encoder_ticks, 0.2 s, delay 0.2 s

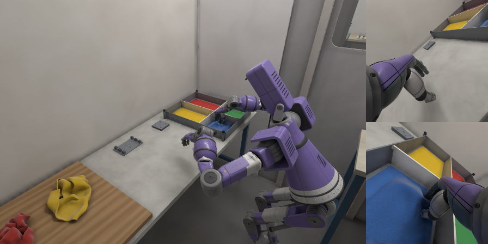R joints 86 56 -52 98 50 -69 38, 601 -288 825, -2 0 -100, 100 -2 -2, 30, tips 15 24 124, 21 70 126, 4 67 124, -13 70 121. L joints 90 62 -53 125 50 -70 44, 534 186 904, 15 -4 -99, -95 26 -15, 59, tips 14 -10 124, 21 -84 125, 4 -84 125, -13 -85 121. Torso joints 327. Base. Camera -105 1083 1760, 52 -67 -52, -80 -60 -2
3025,2686,1458,3169,2613,1259,2479,30,15,24,124,21,70,126,4,67,124,-13,70,121,3067,2748,1448,3470,2622,1254,2544,59,14,-10,124,21,-84,125,4,-84,125,-13,-85,121,327,0,0,2048

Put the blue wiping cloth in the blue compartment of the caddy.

3023,2683,1457,3167,2612,1261,2479,48,15,15,125,21,78,126,4,85,126,-13,79,121,3068,2748,1448,3470,2622,1253,2544,59,15,-10,124,21,-83,125,4,-83,125,-13,-85,121,327,0,0,2048
